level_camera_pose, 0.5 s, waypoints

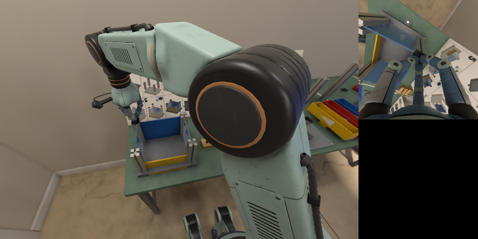R -176 381 358, 0 100 1, -20 0 98, 1, tips 0 -7 147, 10 6 147, -5 5 148. Base. Head -12 48. Camera 574, 0 74 67, 100 0 0
R456595340500600501480500598001t500500500i500500500m500500500 B500500500 E500500

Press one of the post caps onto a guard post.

R456599340500600501480500598000t500507496i488493495m508494495 E501500
